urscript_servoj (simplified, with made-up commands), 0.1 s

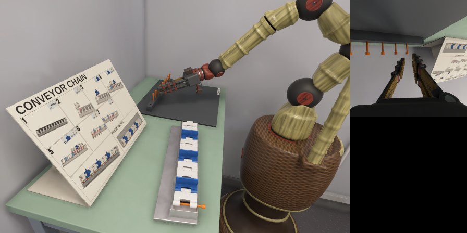R joints 8 -29 75 94 122 39 -144, 638 62 101, 82 42 -38, -45 89 1, 22. Torso joints 104. Camera 310 915 485, 24 -83 -51, -95 -32 6
servoj([0.1455, -0.4981, 1.3032, 1.6368, 2.1308, 0.6861, -2.5048])
rq_move(212)
set_torso([0.104])

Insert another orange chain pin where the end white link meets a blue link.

servoj([0.1262, -0.4898, 1.3442, 1.5962, 2.2010, 0.6672, -2.5545])
